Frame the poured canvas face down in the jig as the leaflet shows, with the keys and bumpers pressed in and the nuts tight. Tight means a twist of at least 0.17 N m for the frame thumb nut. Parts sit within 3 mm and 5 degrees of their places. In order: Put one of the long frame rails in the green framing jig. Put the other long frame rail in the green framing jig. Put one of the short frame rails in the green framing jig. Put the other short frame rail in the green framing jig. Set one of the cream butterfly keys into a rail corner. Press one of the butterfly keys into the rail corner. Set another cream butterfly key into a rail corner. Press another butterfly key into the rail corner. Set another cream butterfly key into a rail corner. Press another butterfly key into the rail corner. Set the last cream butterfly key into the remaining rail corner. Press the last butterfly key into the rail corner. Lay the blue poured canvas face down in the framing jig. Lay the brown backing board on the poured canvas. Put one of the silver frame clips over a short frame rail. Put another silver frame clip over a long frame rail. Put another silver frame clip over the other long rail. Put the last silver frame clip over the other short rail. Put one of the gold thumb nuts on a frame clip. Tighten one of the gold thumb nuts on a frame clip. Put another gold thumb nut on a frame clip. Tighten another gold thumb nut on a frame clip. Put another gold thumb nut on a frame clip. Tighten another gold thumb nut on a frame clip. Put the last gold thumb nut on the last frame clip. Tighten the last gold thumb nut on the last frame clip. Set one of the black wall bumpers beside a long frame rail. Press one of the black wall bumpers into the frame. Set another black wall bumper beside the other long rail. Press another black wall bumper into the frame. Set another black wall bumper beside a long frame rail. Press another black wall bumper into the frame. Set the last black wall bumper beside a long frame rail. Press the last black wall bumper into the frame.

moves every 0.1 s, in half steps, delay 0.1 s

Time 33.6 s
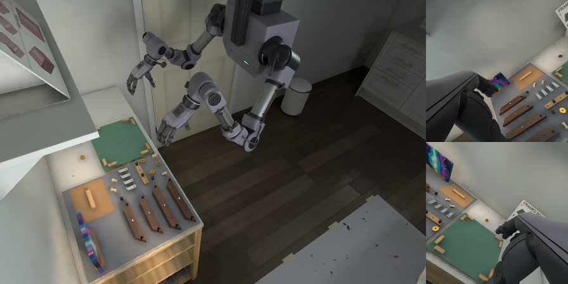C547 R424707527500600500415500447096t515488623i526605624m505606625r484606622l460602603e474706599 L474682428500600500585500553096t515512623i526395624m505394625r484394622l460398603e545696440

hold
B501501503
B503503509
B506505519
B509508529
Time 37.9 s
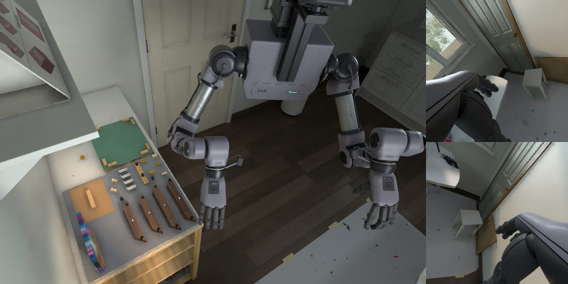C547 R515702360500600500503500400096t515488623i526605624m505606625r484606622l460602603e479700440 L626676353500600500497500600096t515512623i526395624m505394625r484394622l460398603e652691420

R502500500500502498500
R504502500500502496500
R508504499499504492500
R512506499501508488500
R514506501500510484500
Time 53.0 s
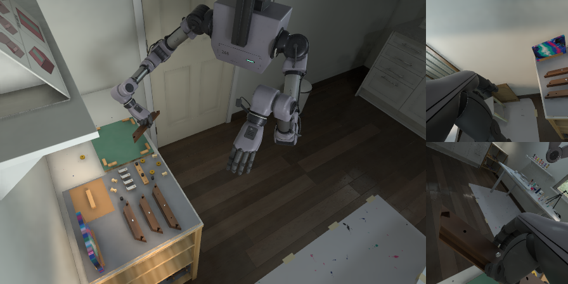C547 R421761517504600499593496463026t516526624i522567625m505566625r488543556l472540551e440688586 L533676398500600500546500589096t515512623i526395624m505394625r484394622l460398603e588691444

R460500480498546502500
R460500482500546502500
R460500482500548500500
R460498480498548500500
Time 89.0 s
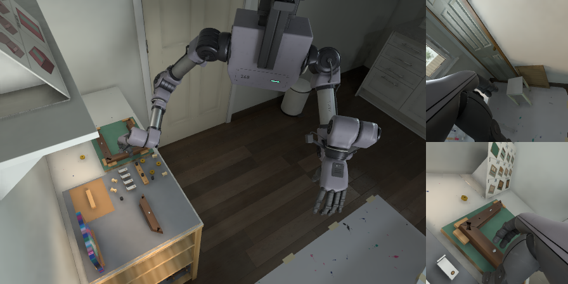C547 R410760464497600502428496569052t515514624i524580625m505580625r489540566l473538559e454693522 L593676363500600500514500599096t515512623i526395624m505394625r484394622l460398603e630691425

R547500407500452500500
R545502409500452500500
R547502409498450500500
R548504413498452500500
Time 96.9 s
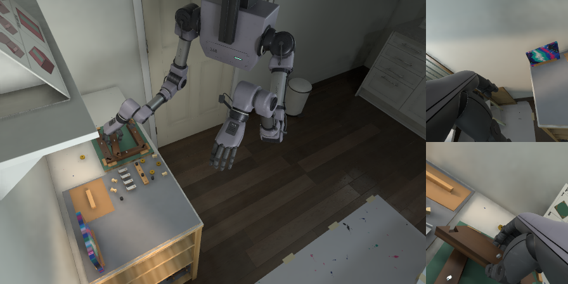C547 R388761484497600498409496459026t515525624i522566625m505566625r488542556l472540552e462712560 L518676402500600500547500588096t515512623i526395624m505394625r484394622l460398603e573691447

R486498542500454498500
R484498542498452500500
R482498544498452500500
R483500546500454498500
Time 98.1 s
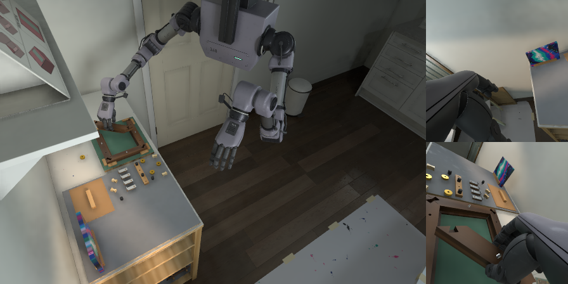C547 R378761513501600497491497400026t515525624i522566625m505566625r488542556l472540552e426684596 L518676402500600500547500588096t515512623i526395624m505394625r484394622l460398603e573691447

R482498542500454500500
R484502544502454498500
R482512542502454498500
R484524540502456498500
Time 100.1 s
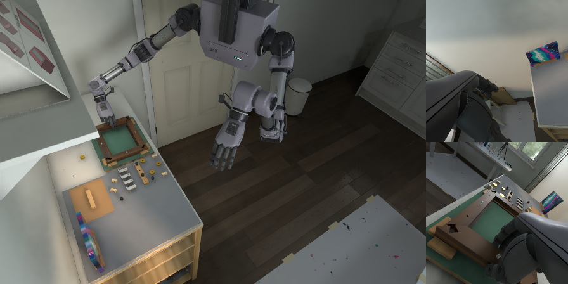C547 R373772527503600499554497416026t515525624i522566625m505566625r488542556l472540552e419686578 L518676402500600500547500588096t515512623i526395624m505394625r484394622l460398603e573691447

R502506498
R502508500
R502510500
R502514500
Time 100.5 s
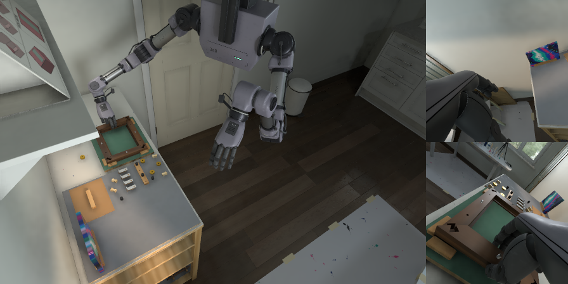C547 R373773527503600499554497416026t515525624i522565625m505566625r488542556l472540552e419687577 L518676402500600500547500588096t515512623i526395624m505394625r484394622l460398603e573691447

R502514502
R500510502
R500506502
R500504500
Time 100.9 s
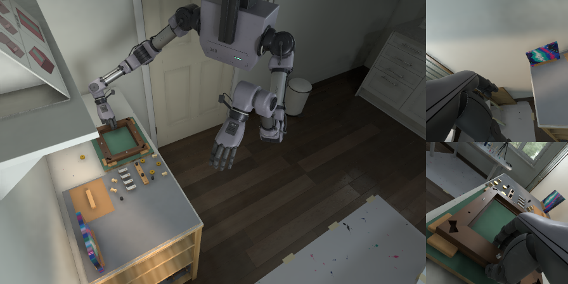C547 R373775527503600499553497416026t515525624i522566625m505566625r488542556l472540552e419688575 L518676402500600500547500588096t515512623i526395624m505394625r484394622l460398603e573691447

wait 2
Rt502520494i499490497m500491497
Rt499500500i500499500m500499500
Rt500499500i500501500m500501500
hold
Rt500501500i500501500m500501500
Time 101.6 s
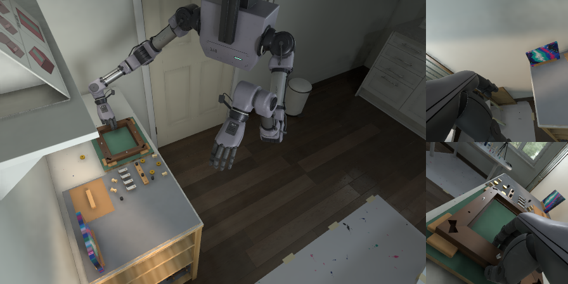C547 R373776527503600499553497416030t515522624i522567626m505567625r488542556l472540552e419688574 L518676402500600500547500588096t515512623i526395624m505394625r484394622l460398603e573691447

Rt500500499i500501500m500501500
Rt500496500i500505500m500505500
Rt500493500i501509500m500509500r500499505l500499504
Rt500495500i501506500m500506500
Rt500499500m500502500r500499505l500499505
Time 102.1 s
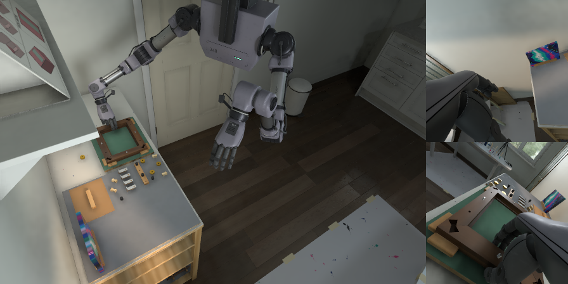C547 R373776527503600499553497416039t515519624i523573626m505573625r488542557l472539553e419688574 L518676402500600500547500588096t515512623i526395624m505394625r484394622l460398603e573691447

R500496500r500499505l500499504
R500488502t500502500i500499500r500499505l500499503
R500472502
R498452500l500500501
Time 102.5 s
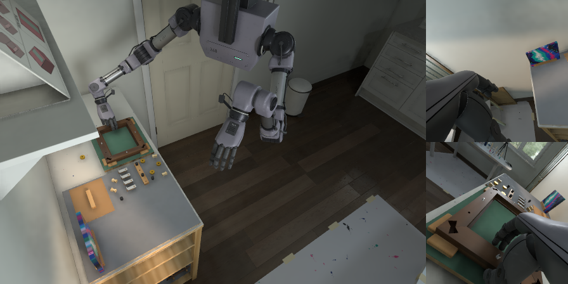C547 R373775528503600499554497416042t515518624i523575626m505575625r489540565l473538558e419687576 L518676402500600500547500588096t515512623i526395624m505394625r484394622l460398603e573691447

R498446500
R500454500
R502470500
R502486500
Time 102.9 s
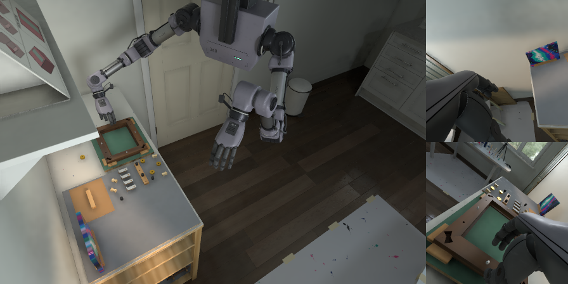C547 R373764528503600499554498416041t515519624i523575626m505575625r489540566l473538559e417681585 L518676402500600500547500588096t515512623i526395624m505394625r484394622l460398603e573691447

R500496500
hold
hold
hold
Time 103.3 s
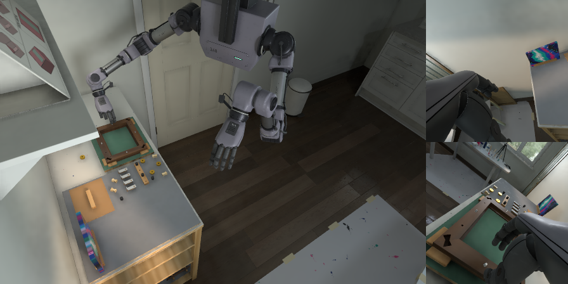C547 R373763528503600499553497416041t515519624i523575626m505575625r489540566l473538559e417680586 L518676402500600500547500588096t515512623i526395624m505394625r484394622l460398603e573691447

hold
R500502498
hold
hold
hold
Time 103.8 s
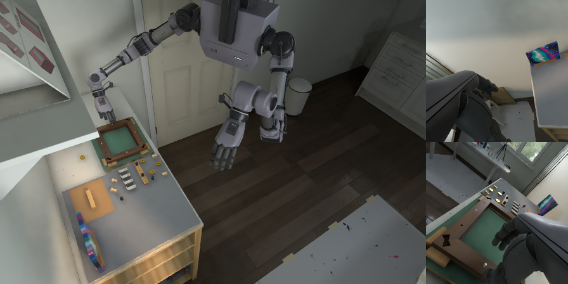C547 R373763527503600499553497416041t515519624i523575626m505575625r489540566l473538559e417680586 L518676402500600500547500588096t515512623i526395624m505394625r484394622l460398603e573691447

B501501500
B505508500
B512521501
B519534501
B525543501
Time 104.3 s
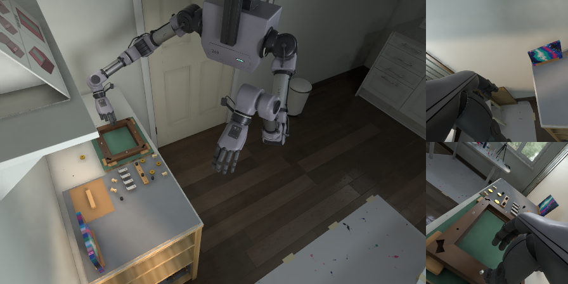C547 R376763522503600499554497416041t515519624i523575626m505575625r489540566l473538559e419680582 L521676396500600500547500588096t515512623i526395624m505394625r484394622l460398603e576691443

B526544501
B523539501
B517530501
B509516501
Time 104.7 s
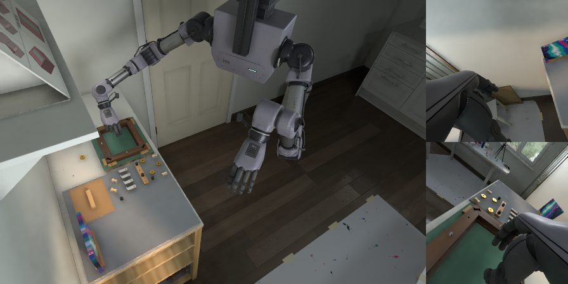C547 R388763503503600498554497416041t515519624i523575626m505575625r489540566l473538559e430680564 L533676378500600500547500588096t515512623i526395624m505394625r484394622l460398603e587691425

hold
hold
hold
hold
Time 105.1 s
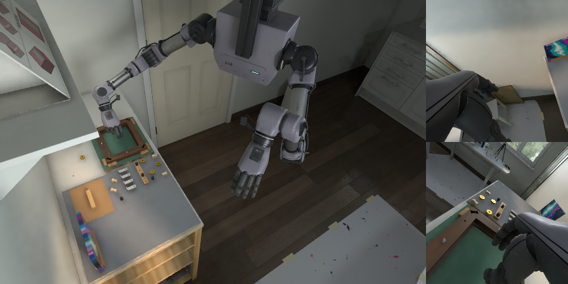C547 R389763501503600499554497416041t515519624i523575626m505575625r489540566l473538559e433680559 L535676376500600500547500588096t515512623i526395624m505394625r484394622l460398603e590691421

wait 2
Ri500501500
Rt500496501i500505501m500495497
Rt500486502i501515502m500479485
Rt500477500i502524500m500473469
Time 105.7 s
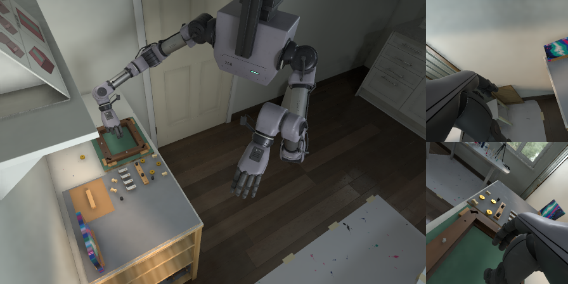C547 R389763501503600499554497416041t515519624i523575626m505575625r489540566l473538559e432680560 L535676376500600500547500588096t515512623i526395624m505394625r484394622l460398603e590691422

Rt500475498i502522498m500477457
Ri501514497m500489470
Rm500498484
Rt501497499m500500494
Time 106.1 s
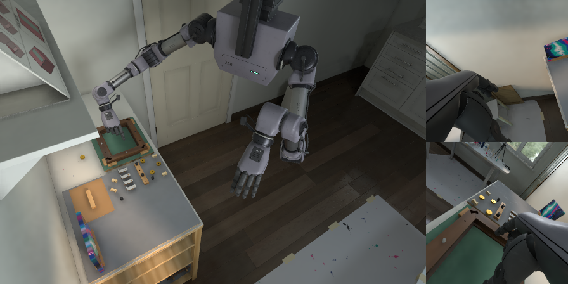C547 R389763501503600499554497416068t514491624i526603625m505543580r489540566l473538559e433680560 L535676376500600500547500588096t515512623i526395624m505394625r484394622l460398603e590691421

hold
R504500498500502500500t501506502i500498501
R517496492500508500500t500510501i500495501
R537492484500514500500t500513501i499492501
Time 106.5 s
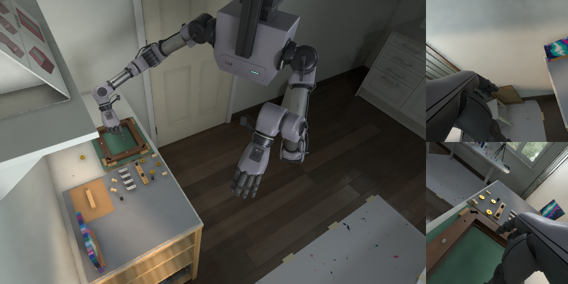C547 R389763501503600499553497416070t515489623i526604625m505543575r489540566l473538559e433680560 L535676376500600500547500588096t515512623i526395624m505394625r484394622l460398603e590691421

R564492476498526500500t499512500i499491500
R585494467498534500500t500510500i499490500
R600498460498538500500t500510500i499490500
R602502454496540500500t500511500i499490500
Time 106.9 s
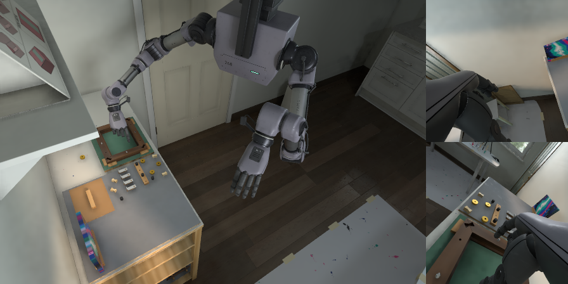C547 R402761496502600498538498408048t515505625i525592626m505543575r489540566l473538559e436676572 L535676376500600500547500588096t515512623i526395624m505394625r484394622l460398603e590691421

R602502454494542501500t500511500i499490500
R602504454494542501500t500510500i499490500
R592518459496538500500t500508500i499489500
R583532464498534500500t500507500i499489500
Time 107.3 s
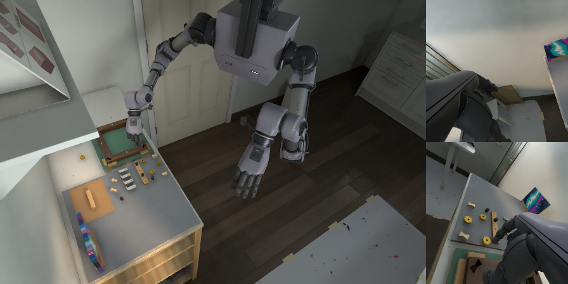C547 R423762486501600495509495401028t515518625i523579626m505543575r489540566l473538559e453686580 L535676376500600500547500588096t515512623i526395624m505394625r484394622l460398603e590691421

R560538474498522500500t500508500i499489500
R537532484500514502500t500503500i500494500
R515518492t500504500i500495500
R506506497500502500500t500503499i500495499
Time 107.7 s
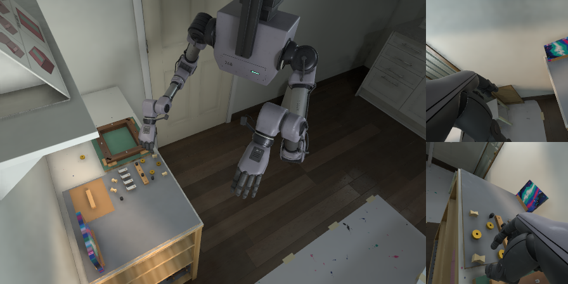C547 R437769480500600494490494401013t515526625i522566626m505543575r489540566l473538559e478701574 L535676376500600500547500588096t515512623i526395624m505394625r484394622l460398603e590691421

Rt500509498i499490497m500500497r500500498l500500499
Rt500501500i500499500m500501500r500500501l500500501
Ri500504501m500500501r500500501
Rr500500501l500500501
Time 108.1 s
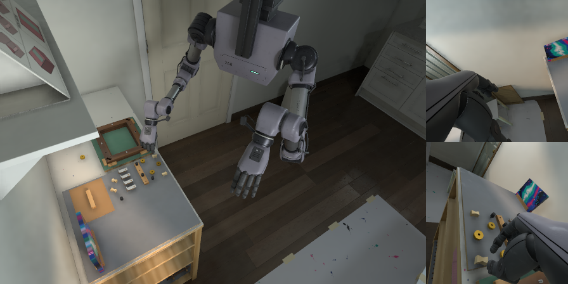C547 R438769480500600494489494401004t515532624i521559624m505543573r489540565l473538559e479701573 L535676376500600500547500588096t515512623i526395624m505394625r484394622l460398603e590691422

R496500502
R496500504
hold
R500500500
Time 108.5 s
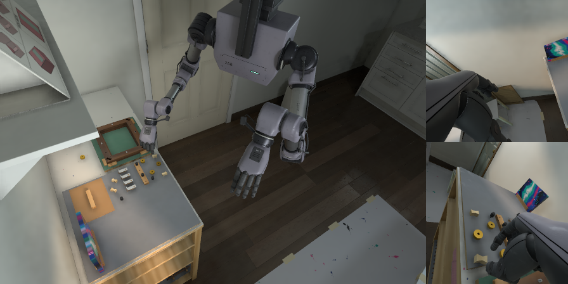C547 R437769480500600494489494401009t515529624i522564626m505543575r489540566l473538560e479701574 L535676376500600500547500588096t515512623i526395624m505394625r484394622l460398603e590691421

hold
hold
R502504498
R504510496
R505518493500502500500
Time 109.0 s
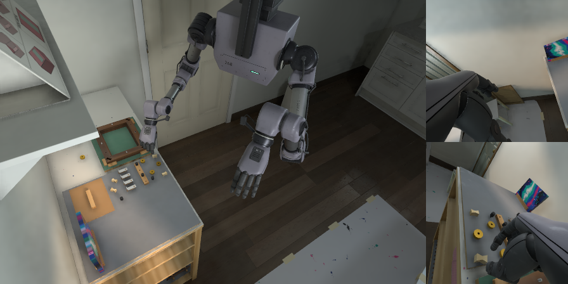C547 R437770480500600494489494401009t515529624i522564626m505543575r489540566l473538560e479701574 L535676376500600500547500588096t515512623i526395624m505394625r484394622l460398603e590691421

R507526493
R507530493500502500500
R504528496
R502522498
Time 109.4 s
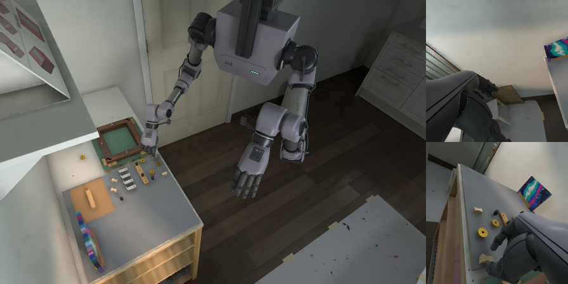C547 R439774479500600494488494401009t515529624i522564626m505543575r489540566l473538560e482704570 L535676376500600500547500588096t515512623i526395624m505394625r484394622l460398603e590691422

R500512500
R500506500
hold
hold
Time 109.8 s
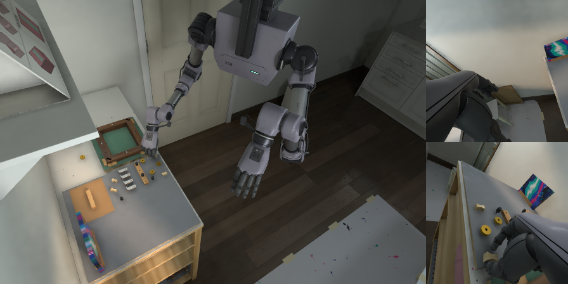C547 R439778478500600494487494401009t515529624i522564626m505543575r489540566l473538560e483705568 L535676376500600500547500588096t515512623i526395624m505394625r484394622l460398603e590691422

Rt500503500i500498500
Rt500506500i500495500
Ri500495500
Rt500505500i500494500
Rt500505500i500494500
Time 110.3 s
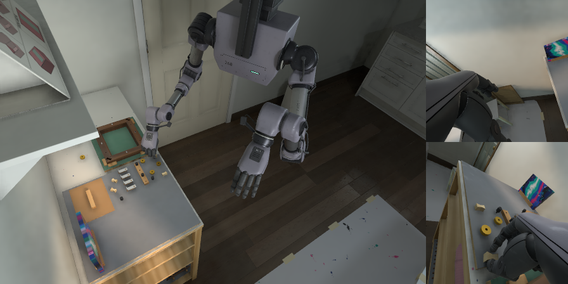C547 R439778478500600494487494401003t515534624i522560626m505543575r489540566l473538560e484705568 L535676376500600500547500588096t515512623i526395624m505394625r484394622l460398603e590691421

Rt500505500i500494500
Rt500502500i500497500
Rt501505498i500494497m500500499r500500499l500500499
Rt501509496i499490495m500500497r500500497l500500497
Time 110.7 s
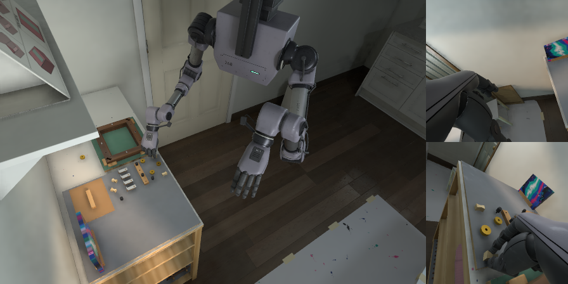C547 R439778478500600494487494401000t515537625i521556627m505543575r489540566l473538560e484705568 L535676376500600500547500588096t515512623i526395624m505394625r484394622l460398603e590691421

Rt501512496i499488495
Ri499489496m500500497r500500497l500500497
Rm500500497r500500497
Rt503511496m500500497r500500497l500500498
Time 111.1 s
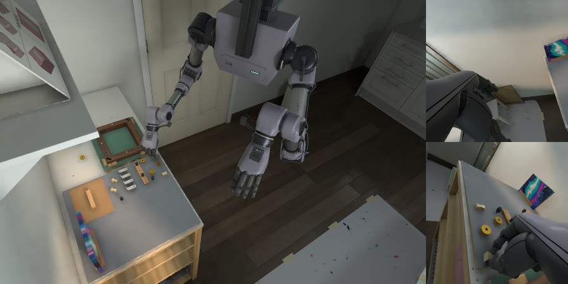C547 R439778478500600494487494401000t514538624i521554625m505543571r489540563l473538557e484705568 L535676376500600500547500588096t515512623i526395624m505394625r484394622l460398603e590691421

R500496500m500500497r500500497l500500498
R500488500
R500474500m500500497r500501497l500501498
R500460500
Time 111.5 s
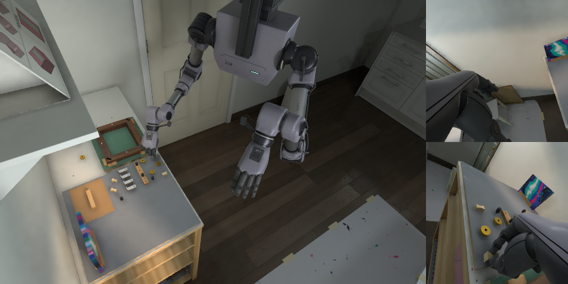C547 R439777478500600494488494401000t514539624i521555626m505543568r489540559l473538554e483705569 L535676376500600500547500588096t515512623i526395624m505394625r484394622l460398603e590691421

R500448502t504510497m500500497r500501498l500501498
R500442500
R500452500i499489495m500501498r500501499l500501498
R500470500
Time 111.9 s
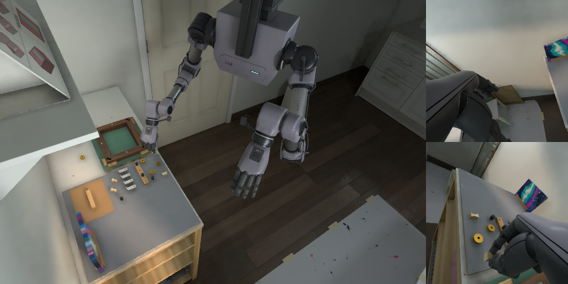C547 R439766478499600494487494401000t514538624i521555626m505543564r488541557l473539552e481702573 L535676376500600500547500588096t515512623i526395624m505394625r484394622l460398603e590691421

R500486500
hold
hold
hold
R496496502500492500500
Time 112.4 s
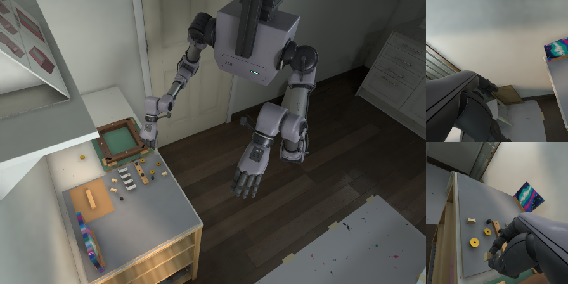C547 R439762478500600494487494401000t514538624i521554625m505544563r488542556l472540551e479700575 L535676376500600500547500588096t515512623i526395624m505394625r484394622l460398603e590691421

R491492507500482500500
R483492512500468500500
R477494514500456500500
R474496517500450500500
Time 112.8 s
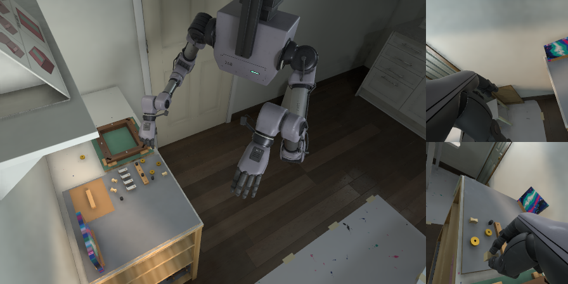C547 R437761480500600494501494400000t514538624i521554625m505544563r488542556l472540551e471697577 L535676376500600500547500588096t515512623i526395624m505394625r484394622l460398603e590691421

R474498517500448500500
R472500517500448498500
R470500517500446498500
R471508515500448500500
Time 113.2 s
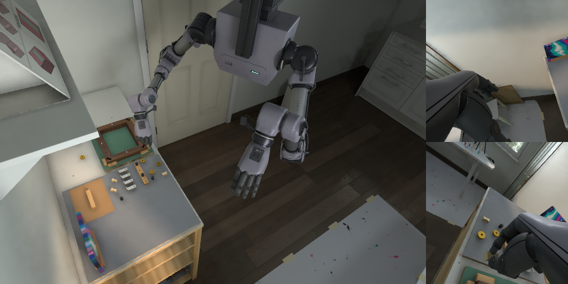C547 R432761483502600494534494406000t514538624i521554625m505544563r488542556l472540551e453688576 L535676376500600500547500588096t515512623i526395624m505394625r484394622l460398603e590691421

R473518515500448500500
R475526515502448498500
R477530514502452500500
R483526510500462500500
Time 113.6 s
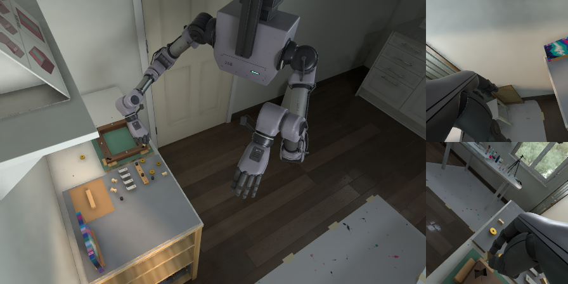C547 R426764487504600496570494429000t514538624i521554625m505544563r488542556l472540551e447690567 L535676376500600500547500588096t515512623i526395624m505394625r484394622l460398603e590691422

R491518507500476500500
R494510505502488500500
R498504502502496500500
hold
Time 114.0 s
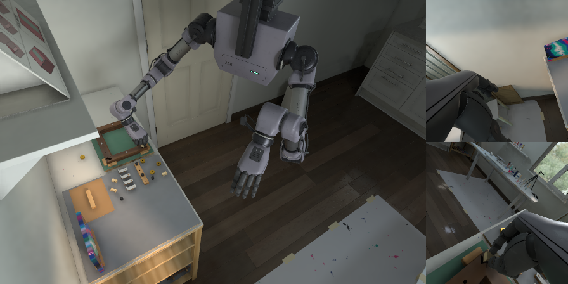C547 R423768489505600496583494445000t514538624i521554625m505544563r488542556l472540551e447694559 L535676376500600500547500588096t515512623i526395624m505394625r484394622l460398603e590691422

hold
R500502500502504500500
R500506500502508502500
R500506500500506502500
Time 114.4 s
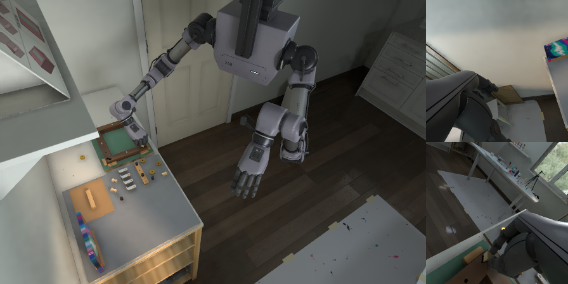C547 R423769489505600497583494444000t514538624i521554625m505544563r488542556l472540551e447694559 L535676376500600500547500588096t515512623i526395624m505394625r484394622l460398603e590691421

R500504500
R498504502t504511496i499490496m500501499r500501499
R500504502
R500504500
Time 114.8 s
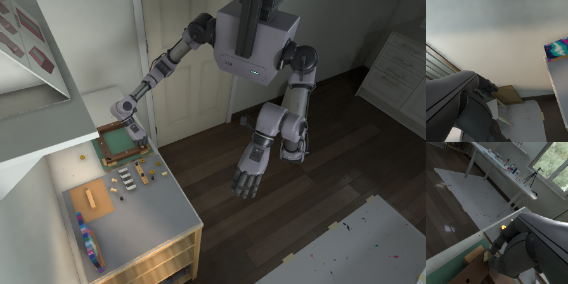C547 R423770489504600497581495442000t515538624i521554625m505545563r488542556l472540551e447694559 L535676376500600500547500588096t515512623i526395624m505394625r484394622l460398603e590691421

R498502500
R496500498
R498500498
hold
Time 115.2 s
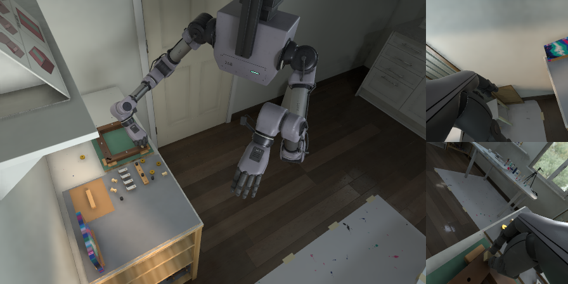C547 R423770489504600497581495442000t515538624i521555625m505545562r488543555l472540551e447694559 L535676376500600500547500588096t515512623i526395624m505394625r484394622l460398603e590691421

R502502500
R502502500
R502502500
R502502502
